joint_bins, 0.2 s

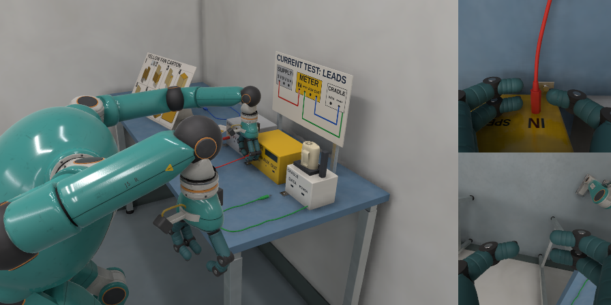R joints 118 140 -66 111 115 -110 -112, 268 -534 203, 0 0 -100, -43 90 0, 33, tips 0 -26 130, 12 24 131, -12 24 131. L joints 111 47 -61 70 86 -100 -37, 624 132 34, -2 0 -100, -10 99 0, 24, tips 0 21 129, 12 -20 130, -12 -20 130. Torso joints 330. Base. Camera 137 -1042 668, 30 85 -43, 94 -33 1

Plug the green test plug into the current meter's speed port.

128 128 128 128 128 128 128 67 128 128 128 128 128 128 128 128 128 128 128 128 128 128 128 128 49 128 127 128 128 128 128 128 130 128 128 128 128 128
